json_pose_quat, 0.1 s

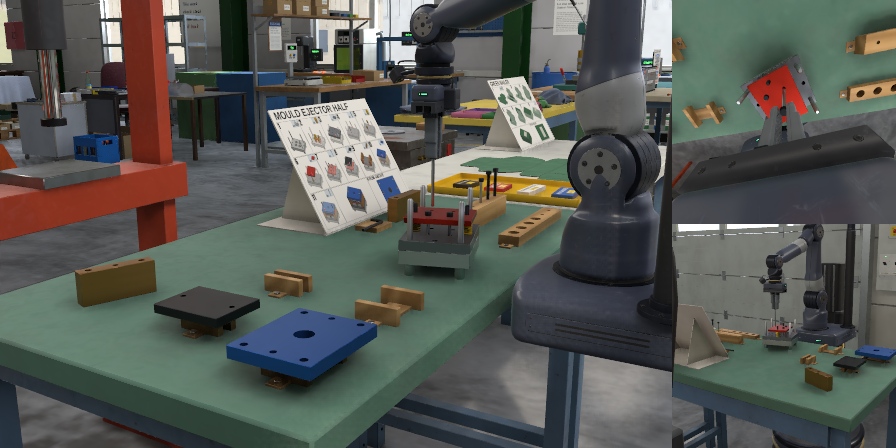R 388 -52 1063, -1 0 -100, 9 -100 0, 10. Base. Camera -176 1190 1252, 52 -82 -23, -85 -53 -1
{"arm": {"position": [0.388, -0.052, 1.063], "rotation": [0.002, 0.999, 0.046, -0.003], "gripper": 0.010}, "base": [0.000, 0.000, 0.000]}

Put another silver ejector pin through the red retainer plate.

{"arm": {"position": [0.389, -0.053, 1.057], "gripper": 0.000}}
